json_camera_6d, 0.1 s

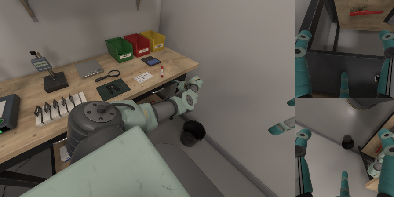R 373 65 247, 0 68 73, -58 -59 56, 142, tips 0 -82 147, 71 41 147, -71 41 147. L 242 -78 912, -27 7 96, -50 84 -20, 142, tips 0 82 146, 71 -41 147, -68 -40 147. Camera 617, 0 -68 -73
{"right": {"position": [0.373, 0.065, 0.247], "rotation": [-0.817, 0.422, -0.393, -0.577, -0.594, 0.560], "gripper": 0.142, "thumb": [0.000, -0.082, 0.147], "index": [0.071, 0.041, 0.147], "middle": [-0.071, 0.041, 0.147]}, "left": {"position": [0.242, -0.078, 0.912], "rotation": [0.823, 0.537, 0.187, -0.503, 0.840, -0.202], "gripper": 0.142, "thumb": [0.000, 0.082, 0.146], "index": [0.071, -0.041, 0.147], "middle": [-0.068, -0.040, 0.147]}}

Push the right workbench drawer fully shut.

{"right": {"position": [0.372, 0.065, 0.247], "rotation": [-0.817, 0.422, -0.392, -0.577, -0.595, 0.560], "gripper": 0.142, "thumb": [0.000, -0.082, 0.147], "index": [0.071, 0.041, 0.147], "middle": [-0.071, 0.041, 0.147]}, "left": {"position": [0.257, -0.066, 0.896], "rotation": [0.826, 0.535, 0.179, -0.500, 0.841, -0.206], "gripper": 0.142, "thumb": [0.000, 0.083, 0.146], "index": [0.071, -0.041, 0.147], "middle": [-0.070, -0.041, 0.147]}}
